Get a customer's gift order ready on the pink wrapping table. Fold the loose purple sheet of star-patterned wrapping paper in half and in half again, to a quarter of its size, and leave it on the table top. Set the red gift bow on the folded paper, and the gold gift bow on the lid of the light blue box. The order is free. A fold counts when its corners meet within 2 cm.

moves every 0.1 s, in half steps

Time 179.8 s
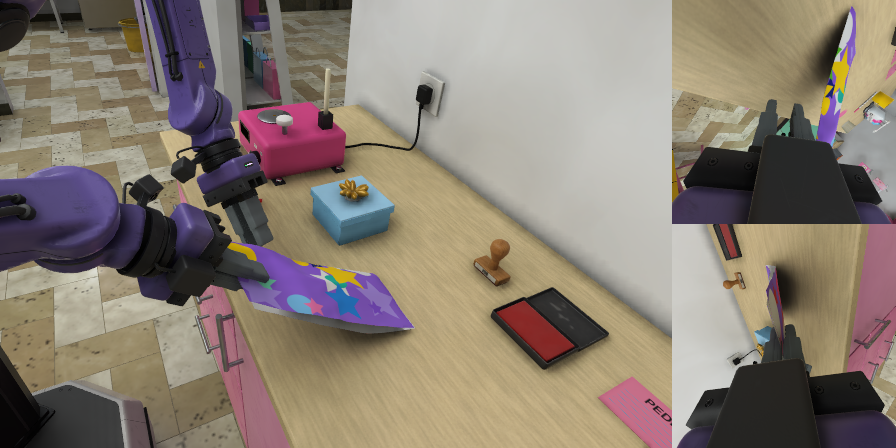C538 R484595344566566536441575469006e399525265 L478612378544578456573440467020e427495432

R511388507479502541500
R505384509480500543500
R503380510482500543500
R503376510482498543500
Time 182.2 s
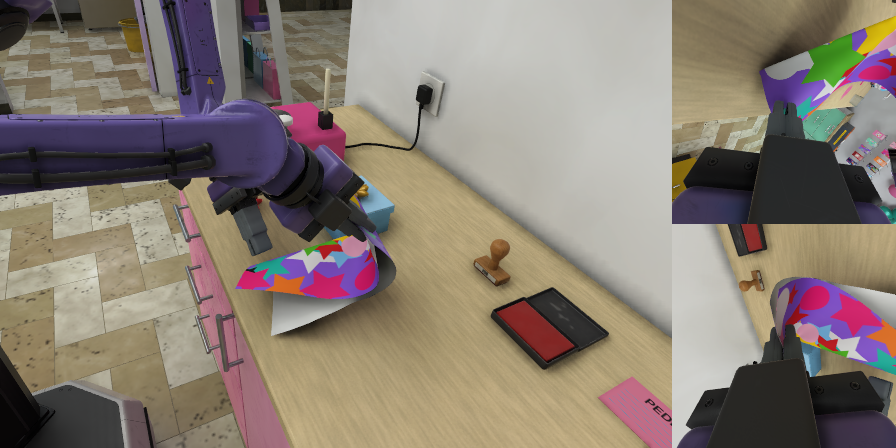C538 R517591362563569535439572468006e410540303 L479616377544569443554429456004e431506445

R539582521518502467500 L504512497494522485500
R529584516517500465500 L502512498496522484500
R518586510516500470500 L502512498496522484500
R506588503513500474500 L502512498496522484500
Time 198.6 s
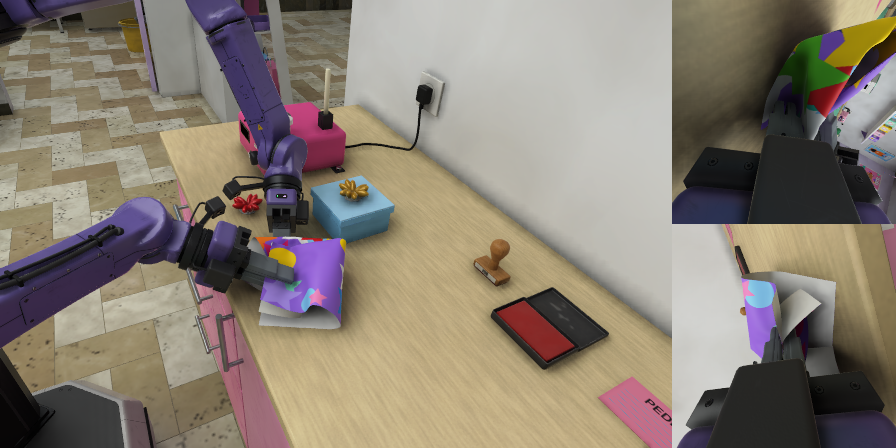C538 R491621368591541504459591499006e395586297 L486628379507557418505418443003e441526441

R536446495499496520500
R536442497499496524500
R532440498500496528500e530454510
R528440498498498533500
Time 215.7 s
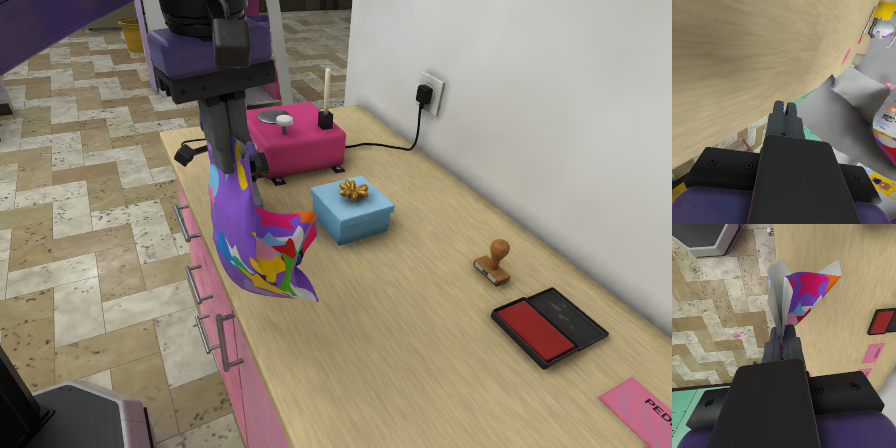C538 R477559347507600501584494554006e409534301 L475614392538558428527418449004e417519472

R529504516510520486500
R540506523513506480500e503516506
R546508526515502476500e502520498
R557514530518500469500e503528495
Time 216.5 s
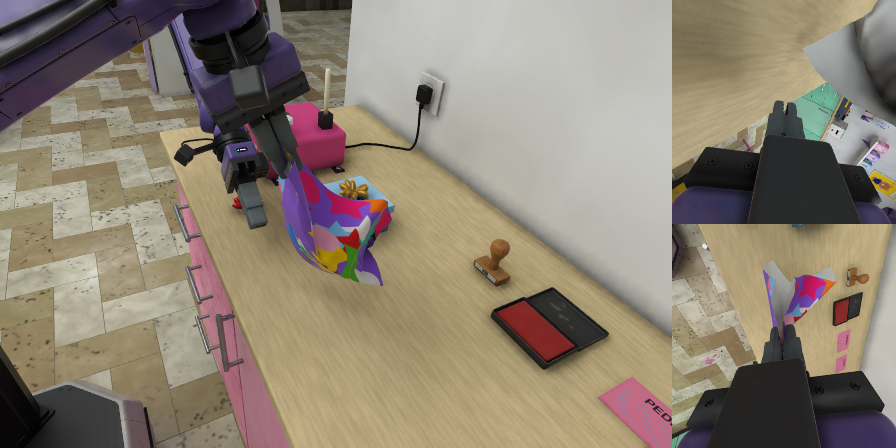C538 R492565355535592517582461543006e410545300 L475614392538558428527418449004e417519472

R522586511522500457500
R511604505523500459500
R502610502521500463500
R490612497519500465500
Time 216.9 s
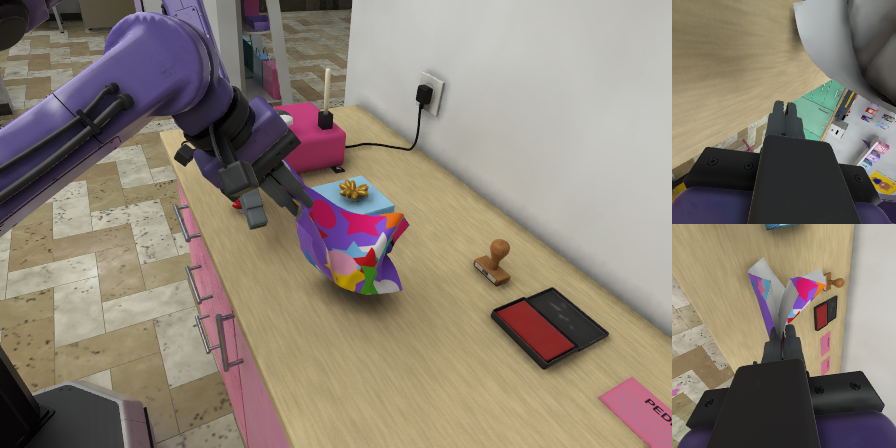C538 R495580357555579528570439537006e405567291 L475614392538558428527418449004e417519472

R479610491518500467500
R465606483516500468500
R454602476516500470500
R450600475516500468500e388614467
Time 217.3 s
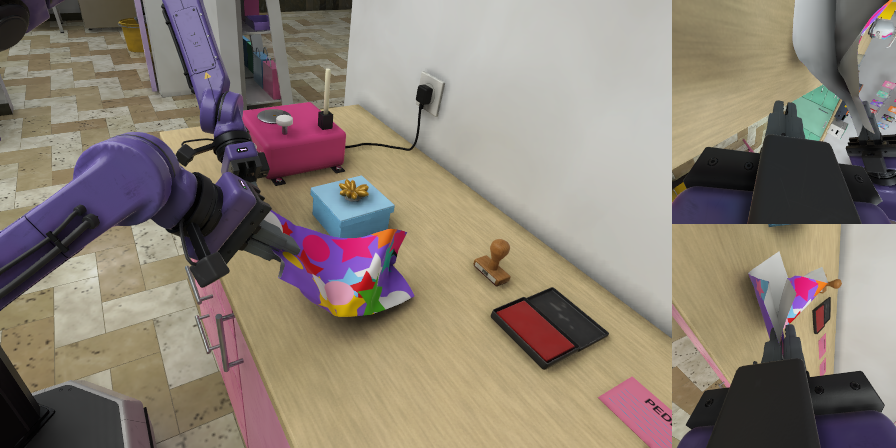C538 R491597355568565534558424530006e392587284 L475614392538558428527418449004e417519472

R448598473518500467500e377606475
R448596475519500463500 L500500500
R448592473521500461500
R452586476522500457500
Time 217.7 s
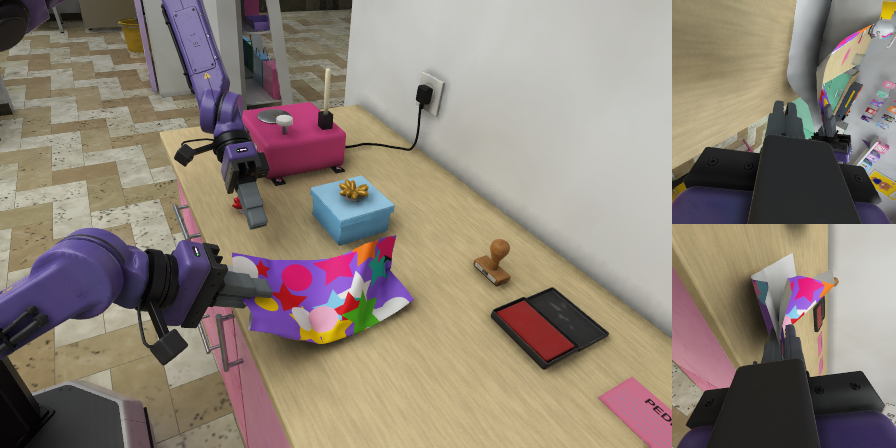C538 R483613350578547540542412522006e372603281 L475614392538558428527418449004e417519471

R459580479522500457500
R470570484524500454500
R476562487524500454500
R483552490524500454500
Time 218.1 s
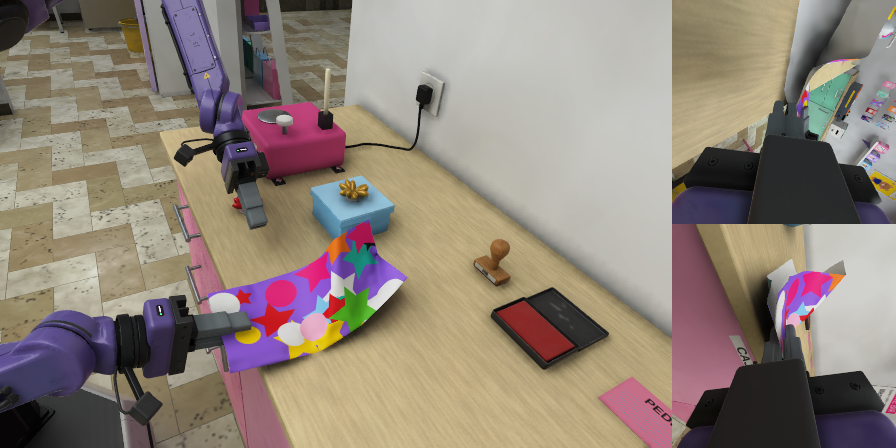C538 R477625347587522545519402509006e356610283 L475614392538558428527418449004e417519472

R487544494522500457500
R491528495516500470500
R494514499
R498504498503500494500
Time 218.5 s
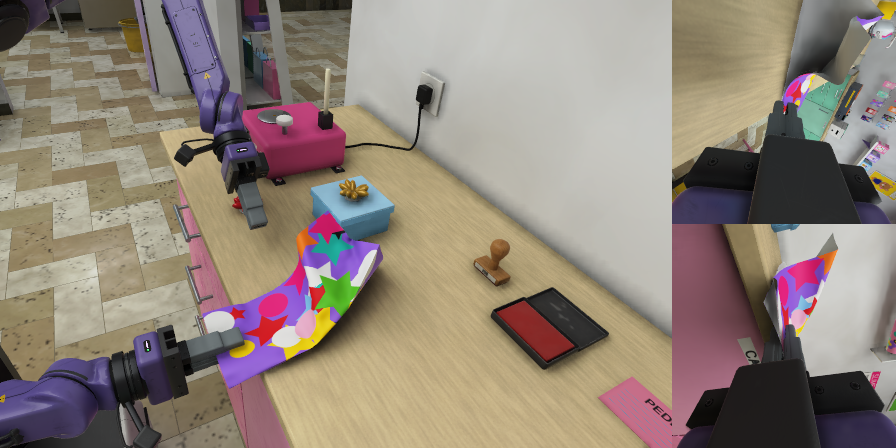C538 R475631346589500546501400499006e352612286 L475614392538558428527418449004e417519472

hold
hold
R500498500
hold
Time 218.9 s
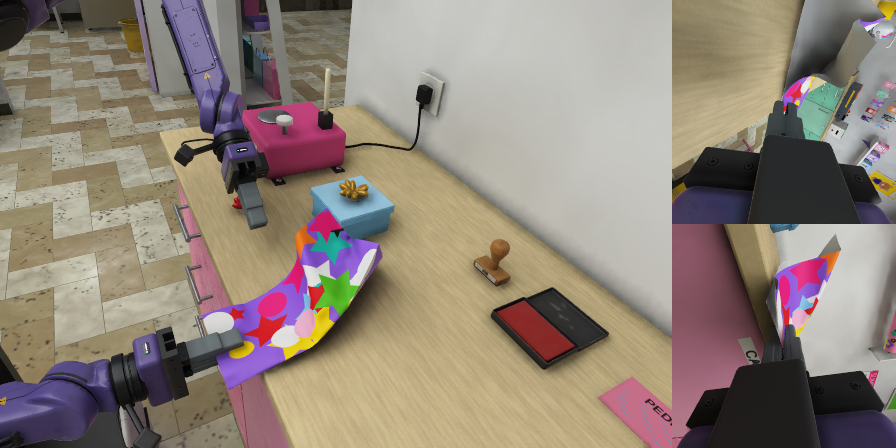C538 R475631346589499546500400499006e352612287 L475614392538558428527418449004e417519472

hold
hold
hold
hold
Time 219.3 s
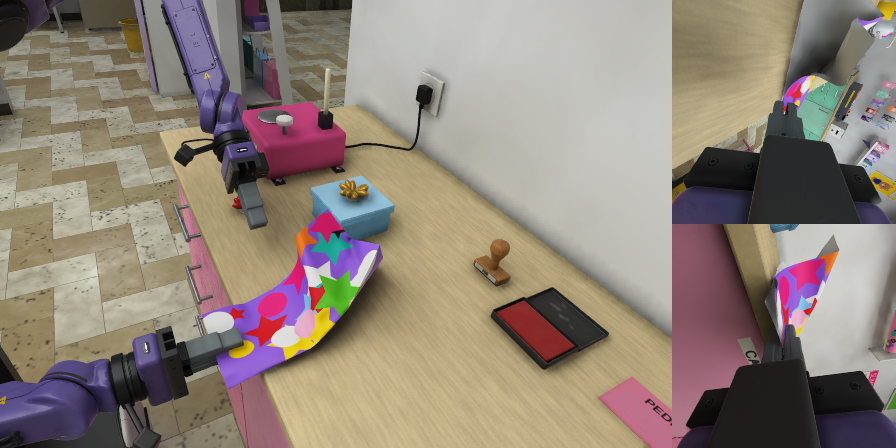C538 R475631346589499546500400499006e352612287 L475614392538558428527418449004e417519472

hold
hold
hold
hold
hold
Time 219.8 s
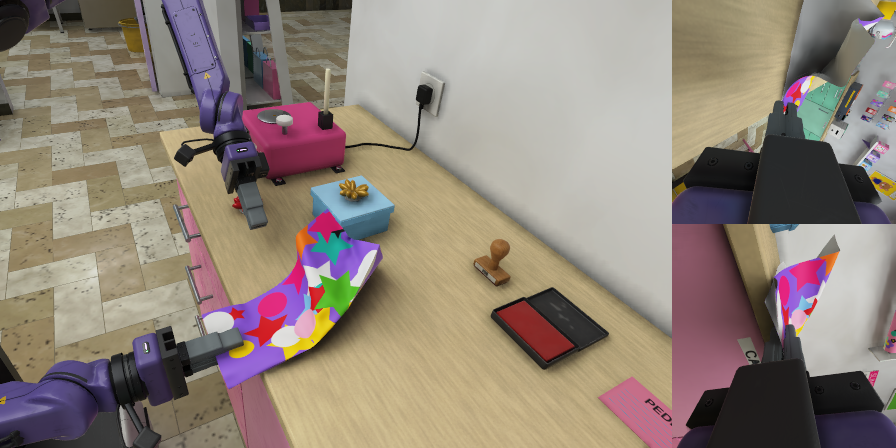C538 R475631346589499546500400499006e352612287 L475614392538558428527418449004e417519472

L490490483513498504540
L481484464527498508540
L478478446538496513540
L484482440543496516536
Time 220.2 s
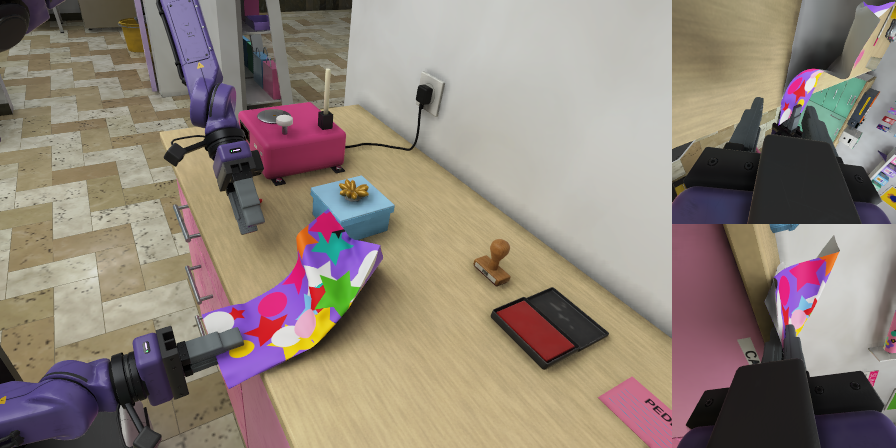C538 R475630346589499546500400499006e352612287 L473612386536569437532427439067e416518472

L495488438545496516500
L510494438545498516500
L517500435545498516500
L521502432543498516500
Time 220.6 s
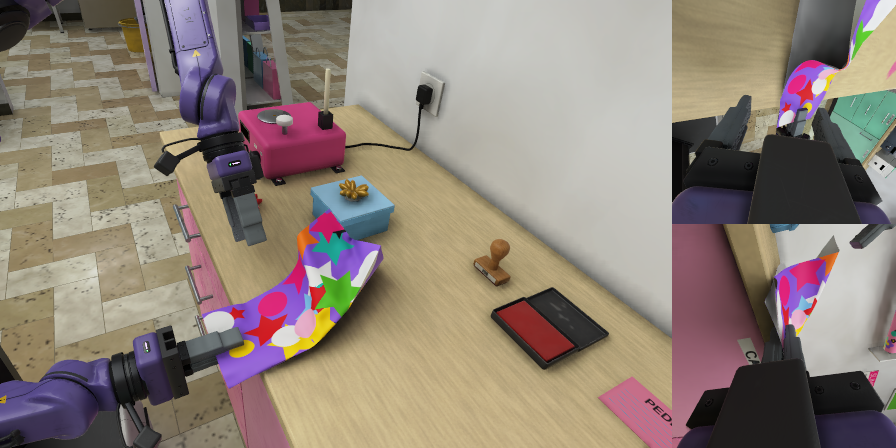C538 R475631346589500546500400499006e352612287 L475611377530585457539448424080e425512460

L521502432542496514500e557454357
L521504434542496514500
L521504436543496516500
L521506436543498516500
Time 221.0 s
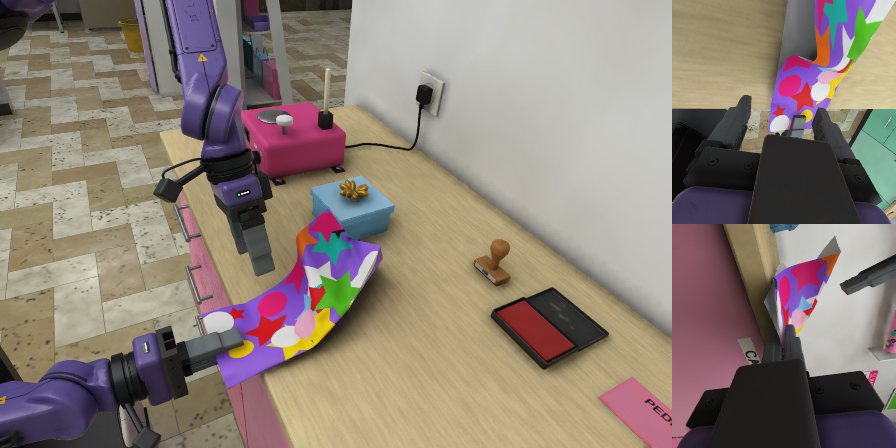C538 R475630346589500546500400499006e352612287 L478612366523595479544471415080e434506437

L521508436543498516500
L523516436540498515500
L527528434536496513500
L531540433528498510500
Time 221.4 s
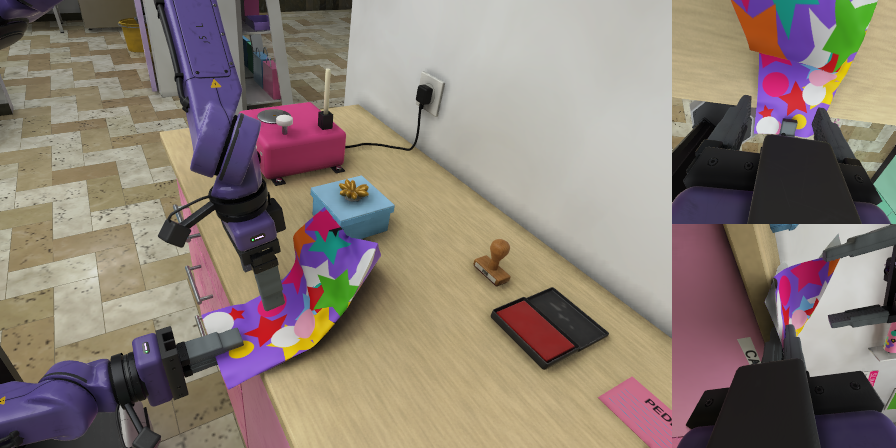C538 R475630346589499546500400499006e352612287 L483615356515599501547494412080e439510416

L523556448e518566415
L514566472508500503500e515560449
L509566495504500497500e511546474
L513558506e510540484
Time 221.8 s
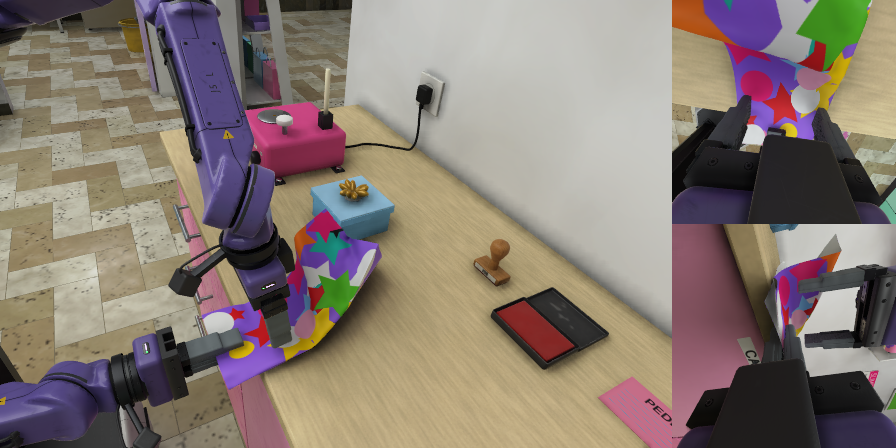C538 R475631346589500546500400499006e352612287 L485625351513599507547500412080e441520405

L526540515503500490500e504524487
L539526521506500487500e503518490
L550510527508500483500
L552502529510500483500
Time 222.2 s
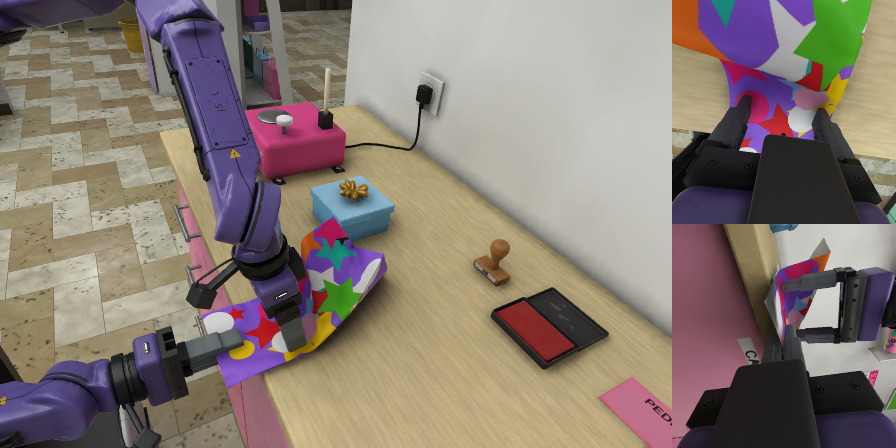C538 R475630346589499546500400499006e352612287 L491629354519598510547500412080e442524403

L555498531509500481500
L554496529509500481500
L554496529509500481500
L556496528508500483500
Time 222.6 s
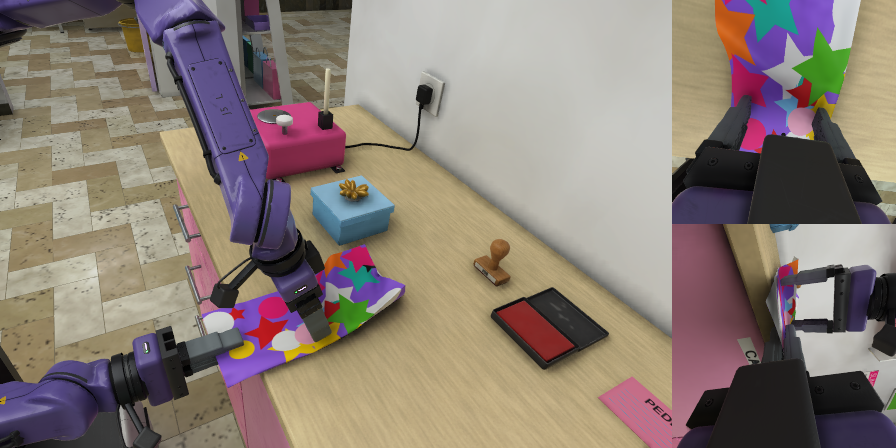C538 R475630346589499546500400499006e352612287 L500628359529594515547500412080e442524401

L557498530506500487500
L555500531
L555500531
L555500531
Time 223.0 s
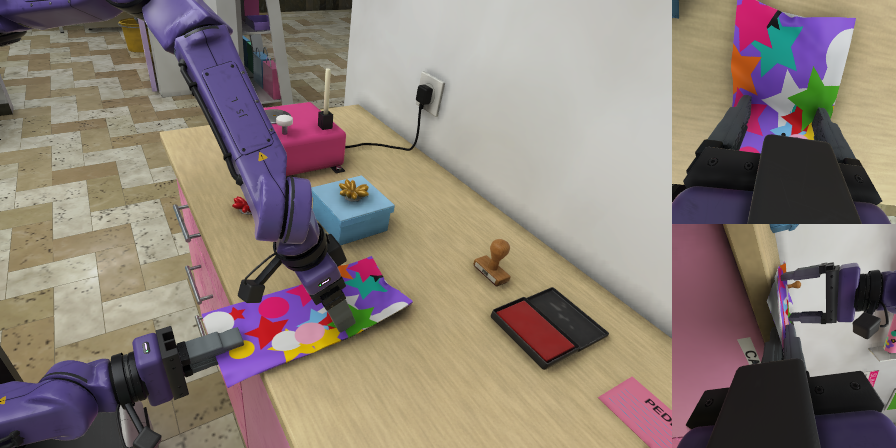C538 R475630346589500546500400499006e352612287 L509628364533593517547500412080e442526401

L554500529e510532515
L554500529e510536517
L554500529e510538513
L554500529e507538509
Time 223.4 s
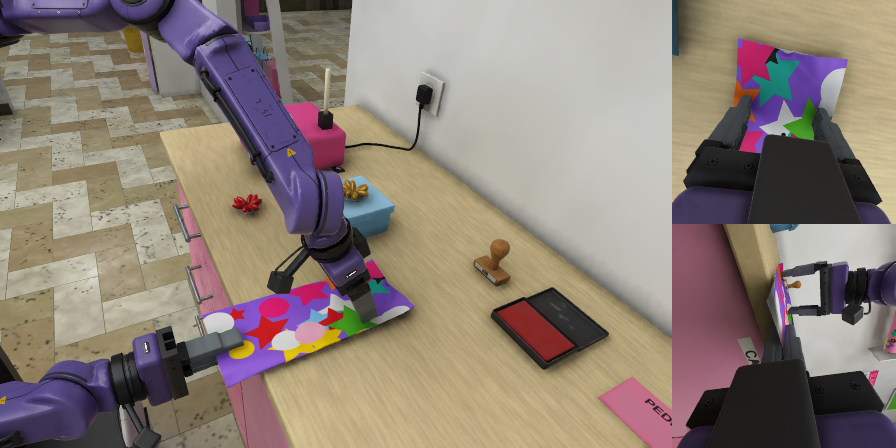C538 R475630346589500546500400499006e352612287 L517628368533593517547500412080e444532404

L556498528e507542505
L554500529
L554500529
L552500529
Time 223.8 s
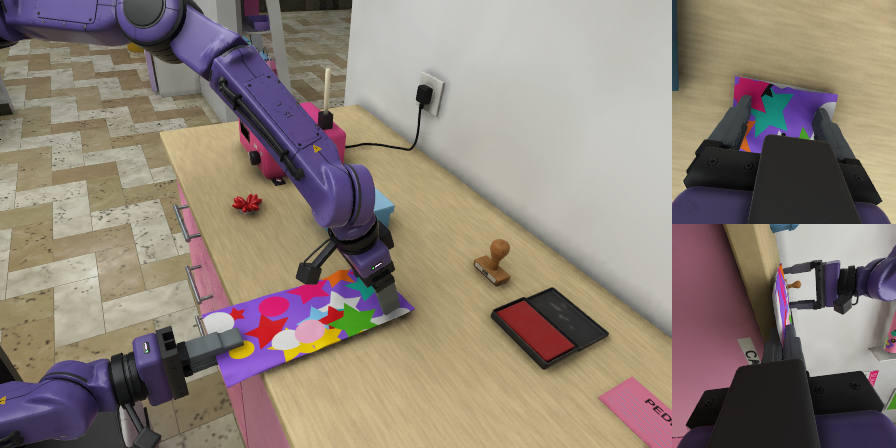C538 R475631346589500546500400499006e352612287 L526628373533593517547500412080e445539404

L537500521
L522500511
hold
hold
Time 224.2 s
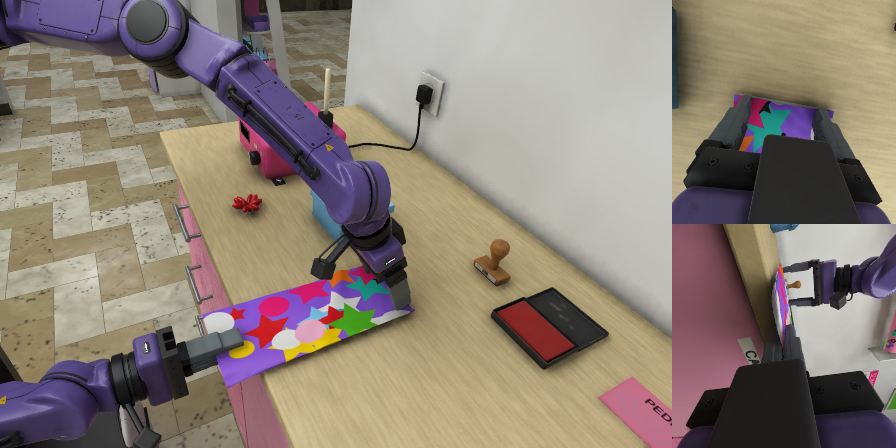C538 R475631346589500546500400499006e352612287 L530628375533593517547500412080e445544403

hold
hold
L500504500
L500510500502500500500
hold
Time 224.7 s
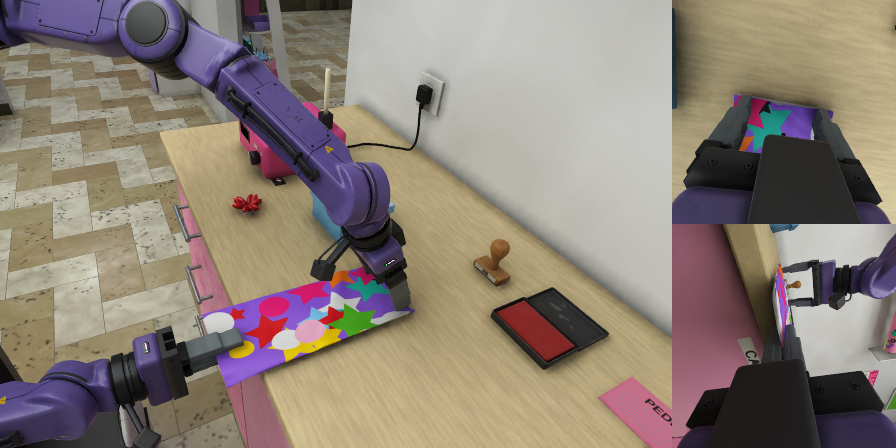C538 R475630346589499546500400499006e352612287 L530629375533593518547500412080e445544403

L498502498
L495478497
L491452495
L485422492
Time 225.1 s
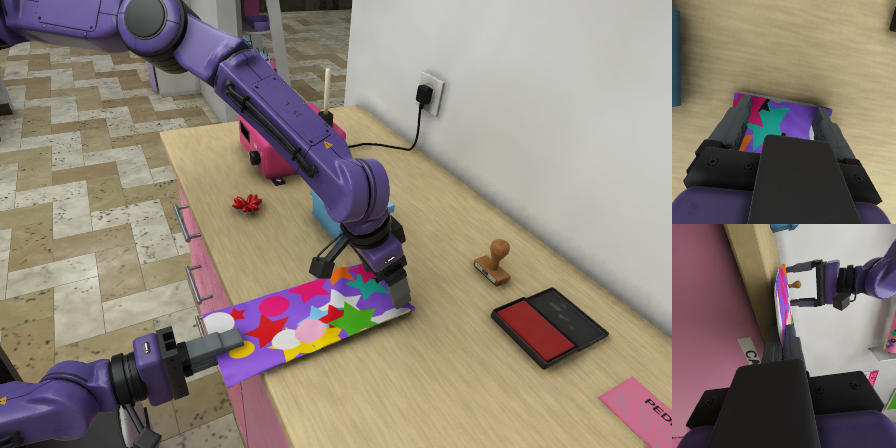C538 R475631346589499546500400499006e352612287 L529626375533593518547500412080e445542403

L478408489
L481426491
hold
hold
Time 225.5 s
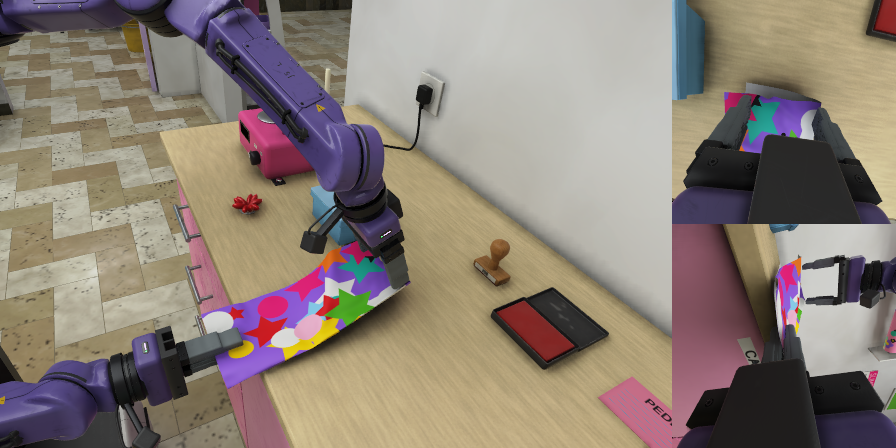C538 R475630346589499546500400499006e352612287 L527614373534592518547500412080e444530406

hold
L500500500
hold
hold
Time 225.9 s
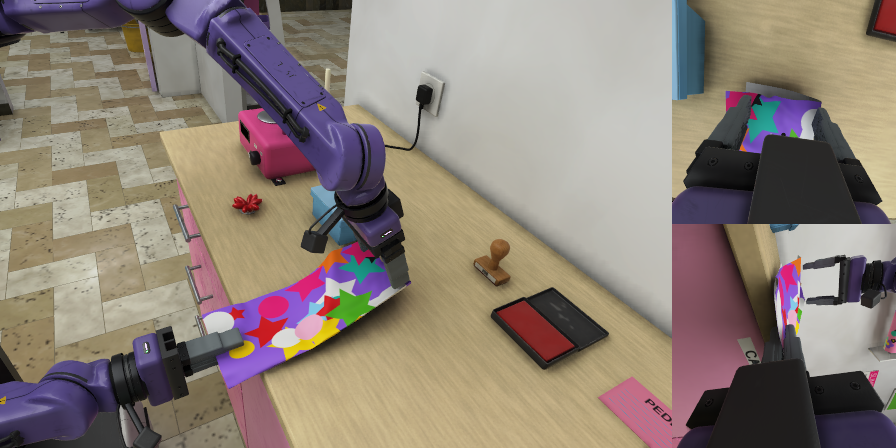C538 R475630346589499546500400499006e352612287 L527614373533593518547500412080e444530406

hold
hold
hold
hold
hold
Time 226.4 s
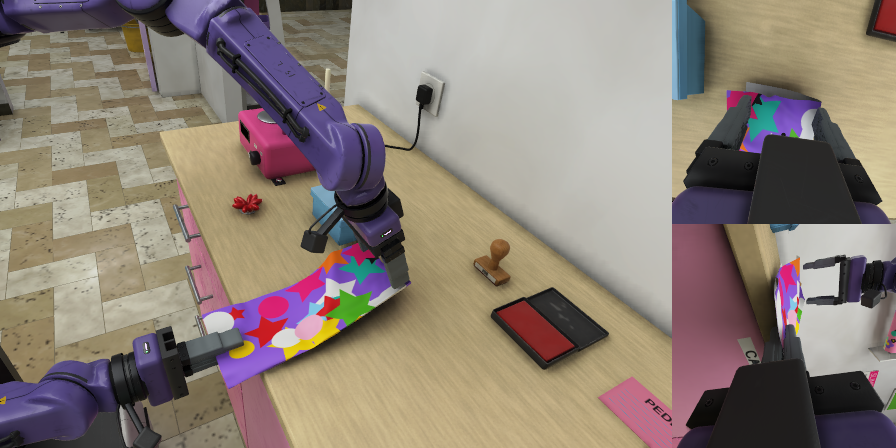C538 R475631346589499546500400499006e352612287 L527614373533593518547500412080e444530406

hold
hold
L485496492492500513500
L471492484485500524500
L459488479481500535500
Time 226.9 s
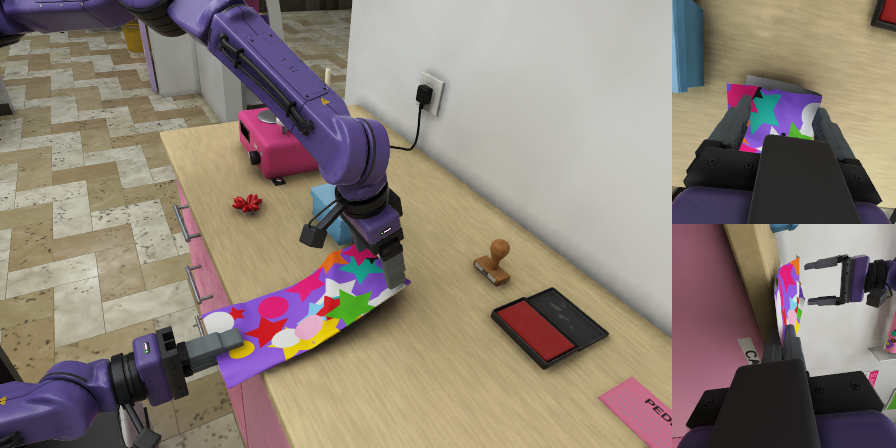C538 R475631346589499546500400499006e352612287 L524614372526595514547500412080e444530407

L455488478479500539500
L453486478477500541500
L452486476479508541500
L457490478488544530500e504518514
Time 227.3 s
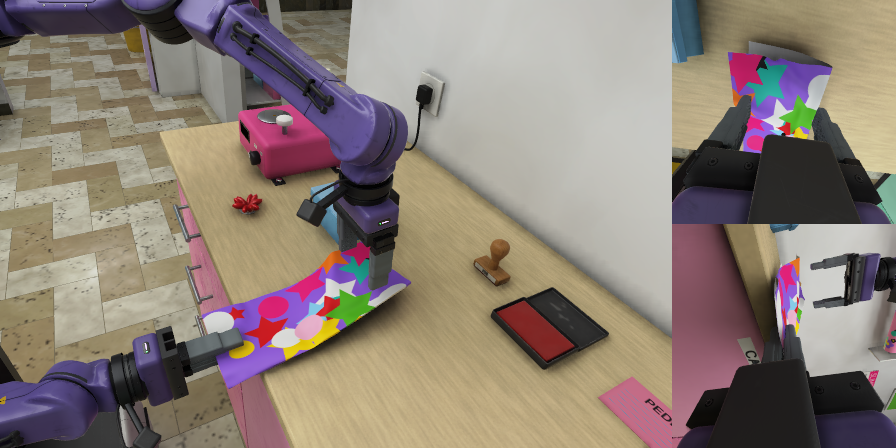C538 R475631346589500546500400499006e352612287 L517612368505600502546500411080e445533409

L461494479494586517500e505510522
L465504483499620506500
L470512484500636502500
L476522487500640500500
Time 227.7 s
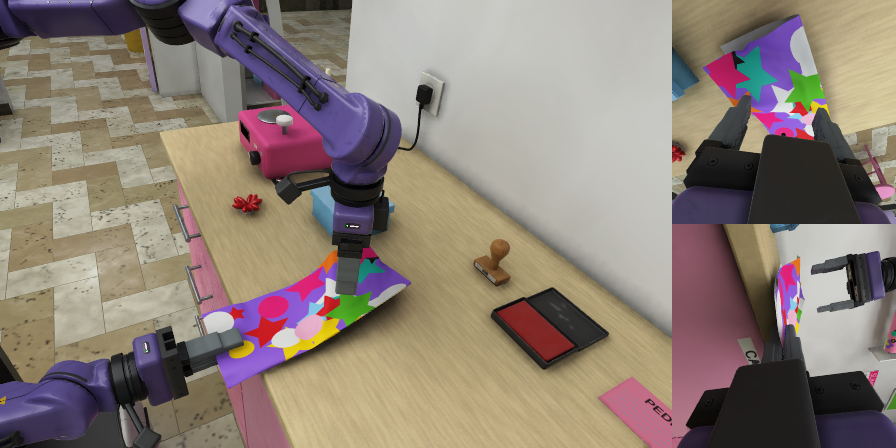C538 R475630346589499546500400499006e352613286 L511612365500600500485500401080e445534412

L482532488500642500500e504522512
L489542493500642500500e505538509
L494554497500634500500e503546506
L496566499500598500500e501548494
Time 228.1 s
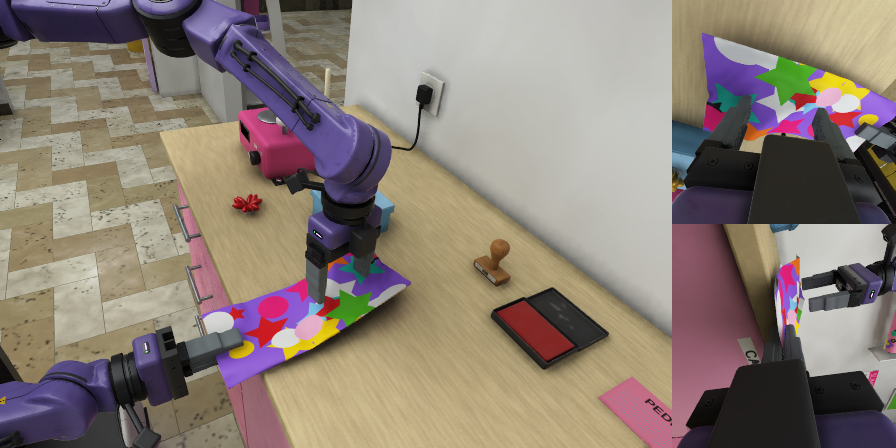C538 R475630346589500546500400499006e352612287 L509619364500600500420500440080e446539414

R500500500500500500534 L498574500e499548490
L500568500
R495500497500500500527 L500554498
R474500487 L500532500
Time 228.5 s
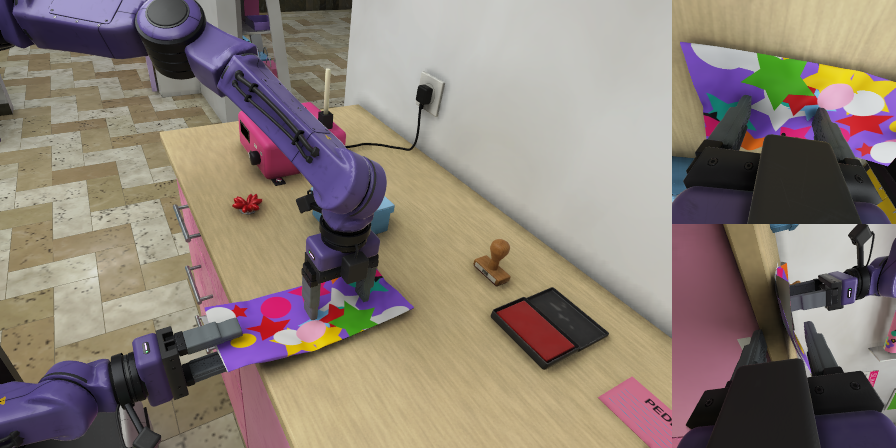C538 R475631346589500546500400499050e352612287 L509630364500600499412499453080e446546412

R446500473500500500505 L500516500
R415500455
R394500446
R389500443 L497500496500486500500
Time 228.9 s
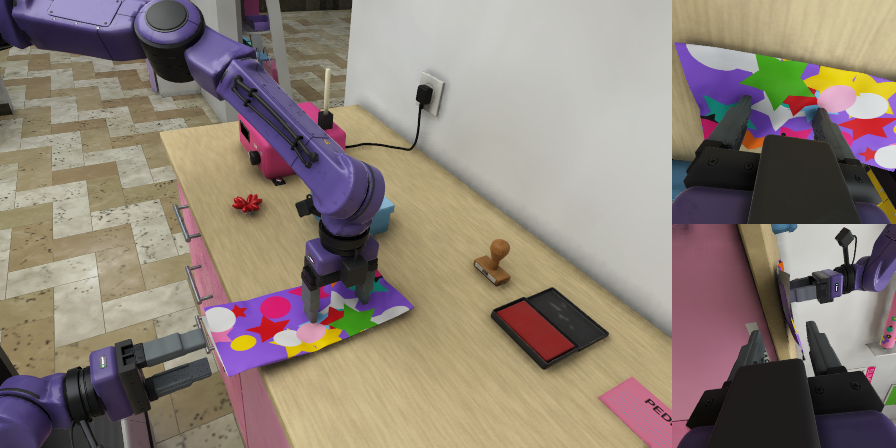C538 R462631339589500546500400499055e341612281 L509631364500600500412500452080e446547411

R400500449494498497500 L495500495500472500500
R432500461467498482500 L491500491500450500500
R466500476437498466500 L488500488500434500500
R492500487415500453500 L486502486500418500500
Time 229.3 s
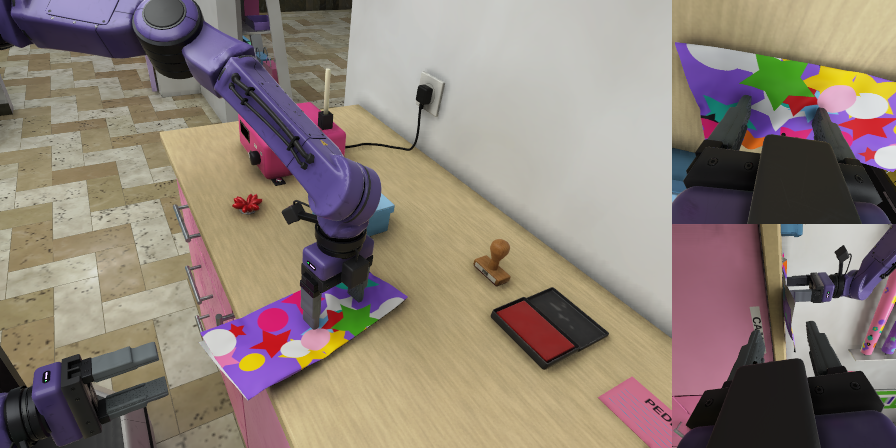C538 R451631333588500547490402519055e329610274 L508631363500600500428500431080e446546411

R503500492404500449500 L483502482500408500500e499486494
R505500493402500449500 L483500482500402500500e499486494
R505500491400500447500 L481500482500400500500
R505500493400500447500 L481500480500398500500
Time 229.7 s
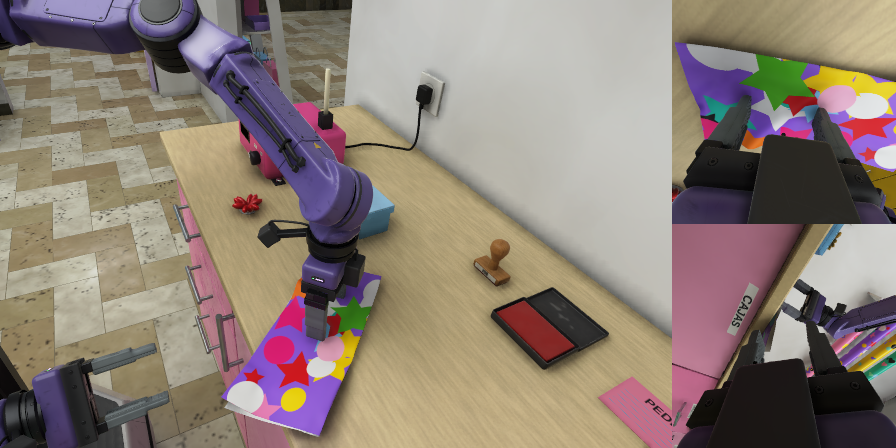C538 R452631332588500547465433566055e328610276 L505631360500600500473500404080e446543410

R505502491400500447500 L481500480500394500500
R505500493400500449500 L481502480498392500500
R505500491402500449500 L481500480498392500500e498480484
R505500491402500449500 L481502482498392500500e498482486
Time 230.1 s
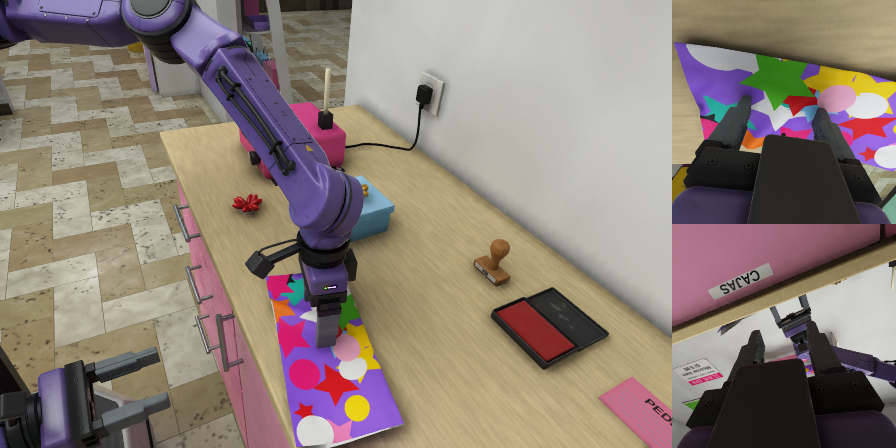C538 R453631331588500547453490588055e327611278 L502631357501600500532500405080e445539407

R505500491402500447500 L481502480500394500500e496484484
R505500491400500447500e498502512 L481502480500392500500
R505502493400500447500e501500504 L481502480500394500500
R505502493400500449500e505500493 L481500480498394500500
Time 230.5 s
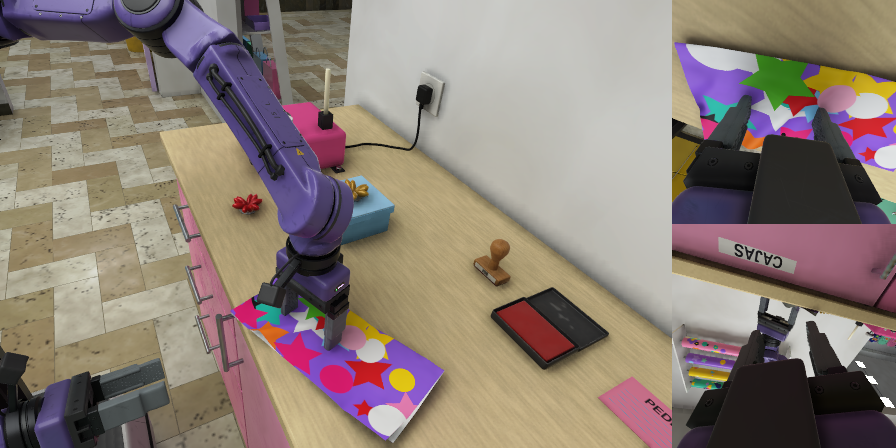C538 R453631329588500547459550576055e327611280 L499631354500600500579500439080e445536404

R505502491400500449500e505498493 L481500480498396500500
R505500491400500447500e505498493 L481502480498396500500
R505500491400500447500e505498493 L481502482500398500500
R505500493400500447500e505500493 L483502482500402500500
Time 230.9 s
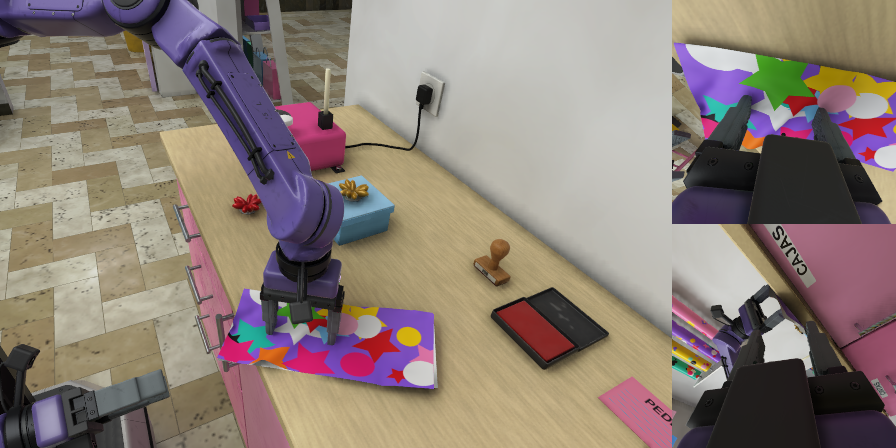C538 R454631328588500547481591536055e327611279 L496631351500600500600500492080e443533400

R507500495406500450500e507500495 L483502482500408500500e484476460
R516500502432500463500e516502500 L486502484500420500500e482474454
R525500509461500479500 L488502488500432500500e479476452
R524500511 L493502491500448500500e480482456
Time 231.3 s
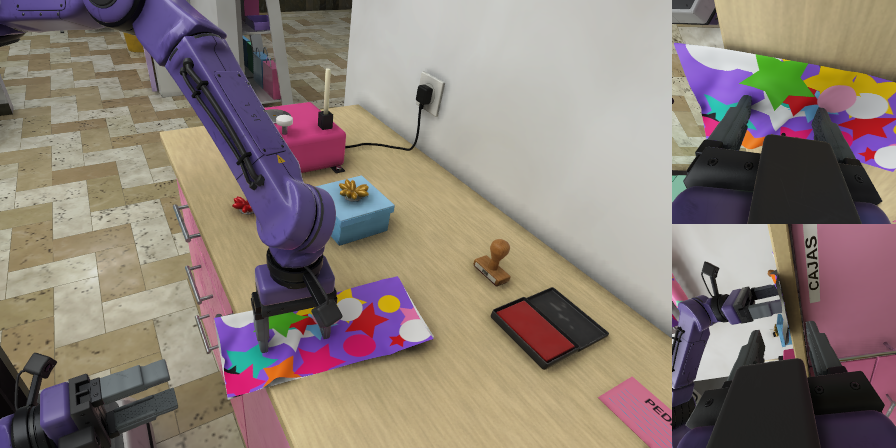C538 R457631328588500547500600501055e329611279 L494631348500600500593500536080e441529394

L495500495500464500500e481484462
L497500496500480500500
hold
hold
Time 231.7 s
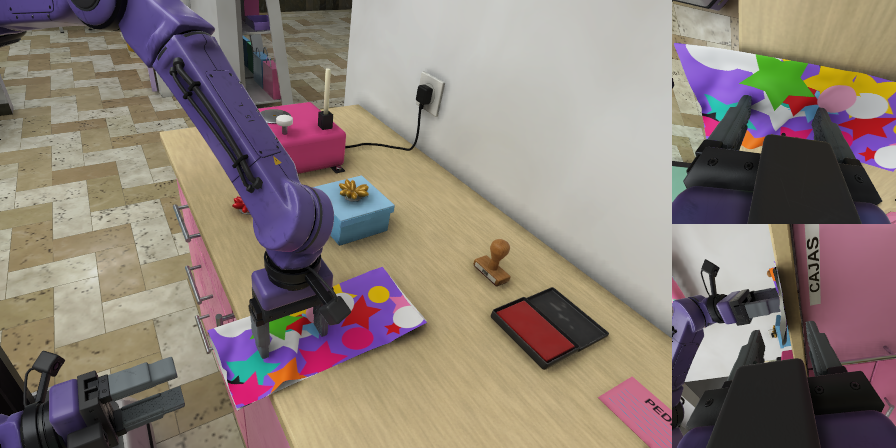C538 R458631329588500547500600500055e331612279 L493631347500600500588500547080e439527389

hold
hold
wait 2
R521500507
R542500514
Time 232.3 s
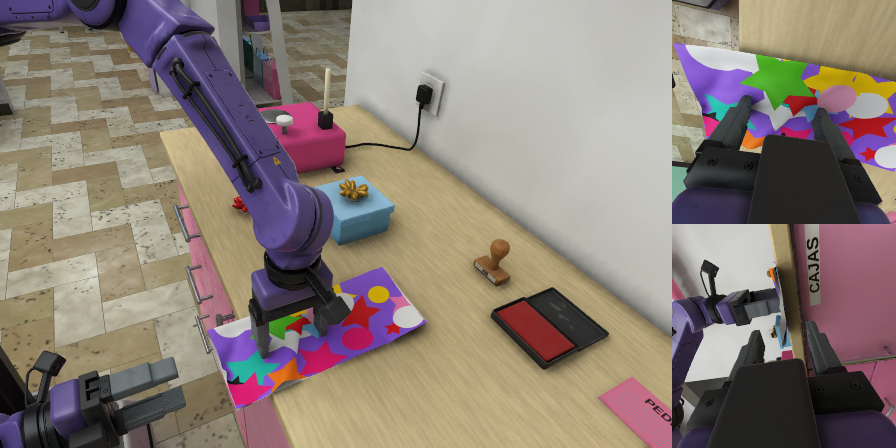C538 R459631329588500547500600500055e332612279 L493631347500600500588500547080e439527389

R562500522
R568502523
R566500525
R564500527
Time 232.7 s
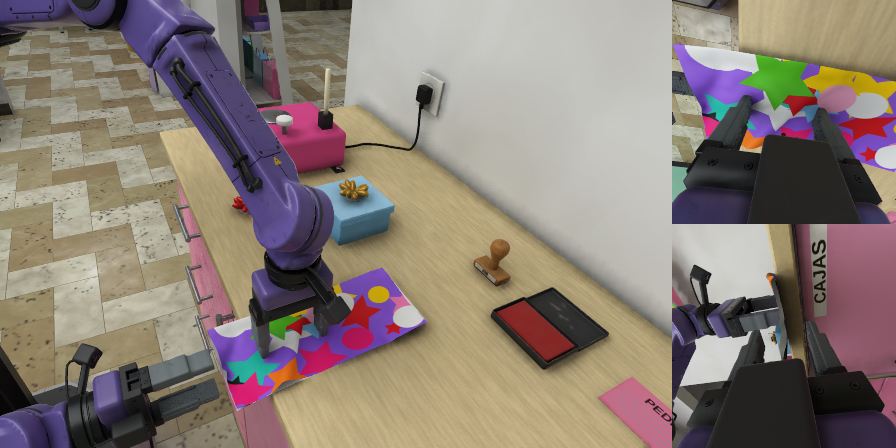C538 R470631333588500547500600500055e342613283 L493631347500600500588500547080e439527389

R565500529
R561500530500500502500
R543500522
hold
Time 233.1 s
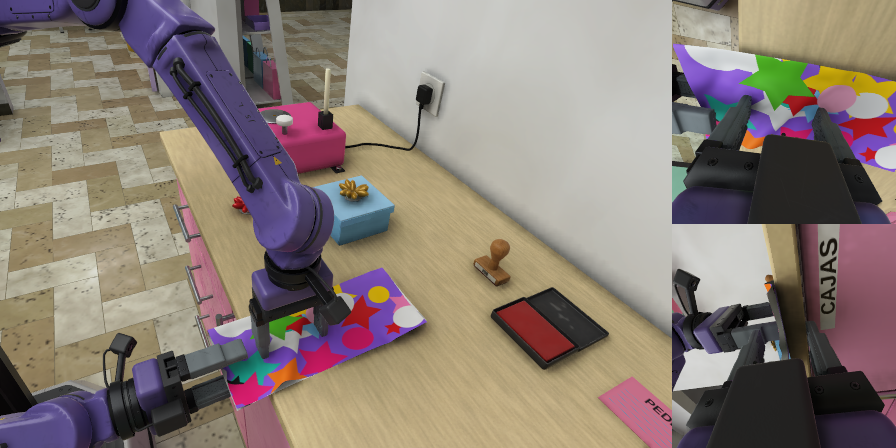C538 R479631338588500547500600500055e352612287 L493631347500600500588500547080e439527389

hold
hold
R500500500
R500500500500500500460
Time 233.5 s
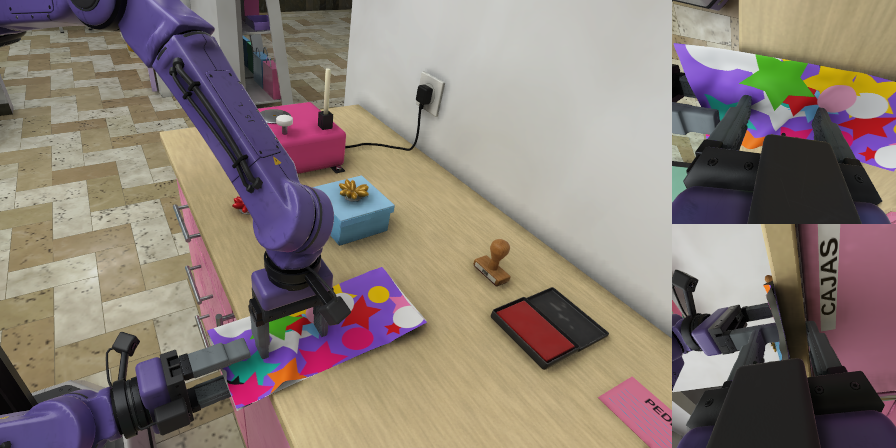C538 R479631338588500547500600500055e353612287 L493631347500600500588500547080e439527389

R500498500500500500460
R500498500500500500460
R500498500500500500485
hold
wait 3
